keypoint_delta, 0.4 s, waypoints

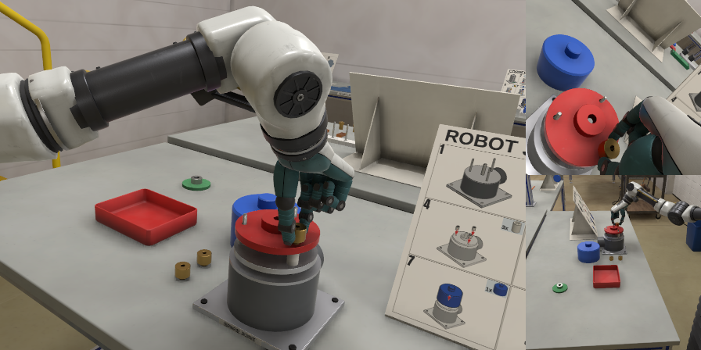R 60 235 476, 0 100 -1, 52 1 85, 11, tips 16 30 124, 15 66 126, 6 45 62, -10 42 56, -22 42 51. Base. Camera 387, 3 33 94, 100 -8 0

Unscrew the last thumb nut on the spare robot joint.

R500500500497500495503501505t500496500i500503500m500500501r500499501l500500501 B500500500
